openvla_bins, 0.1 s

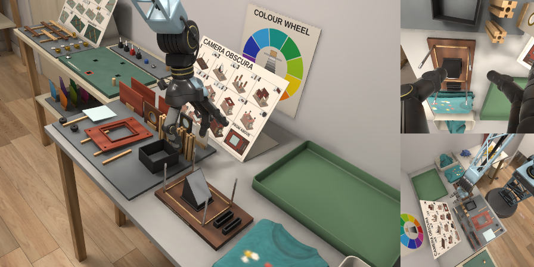R -28 6 1015, 9 89 45, 71 -38 59, 73, tips 0 -49 176, 30 114 166, 0 47 178, -30 114 166. Camera 768, 10 -80 -59

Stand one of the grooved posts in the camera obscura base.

123 117 145 119 133 120 121 128 128 128 128 130 126 128 128 128 128 129 127
